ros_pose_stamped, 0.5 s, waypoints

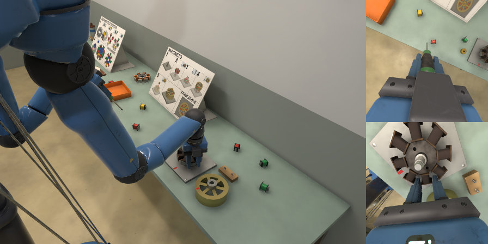R 511 -198 50, 0 0 -100, 80 -60 0, 30. L 448 242 242, 52 0 -85, 0 -100 0, 30. Base. Camera -134 -668 836, 63 51 -59, 64 -77 1
right_pose: {position: {x: 0.5106, y: -0.1985, z: 0.0496}, orientation: {x: 0.894, y: 0.448, z: 0.000, w: 0.001}}
right_gripper: {position: 0.0297}
left_pose: {position: {x: 0.4481, y: 0.2418, z: 0.2420}, orientation: {x: 0.962, y: 0.000, z: 0.273, w: 0.001}}
left_gripper: {position: 0.0300}
base: {forward: 0.0000, left: 0.0000, turn_left: 0.000}

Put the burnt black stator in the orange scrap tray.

right_pose: {position: {x: 0.5111, y: -0.1985, z: 0.0447}, orientation: {x: 0.894, y: 0.448, z: 0.001, w: 0.001}}
right_gripper: {position: 0.0000}
left_pose: {position: {x: 0.4481, y: 0.2417, z: 0.2422}, orientation: {x: 0.962, y: 0.000, z: 0.273, w: 0.001}}
left_gripper: {position: 0.0004}
base: {forward: 0.0000, left: 0.0001, turn_left: 0.000}
